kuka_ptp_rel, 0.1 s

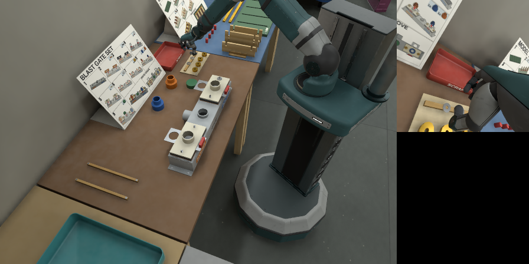R joints 83 52 88 2 0, 153 -659 916, 0 -3 -100, 12 -99 3, 20, tips 17 22 107, 17 71 108, 7 43 74. Torso joints 705. Base. Camera 862 378 1801, -37 -51 -78, -78 62 -4

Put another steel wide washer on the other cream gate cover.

GRIP(19.9)
SET_base({forward 12.0, left -0.1, turn_left -0.81})
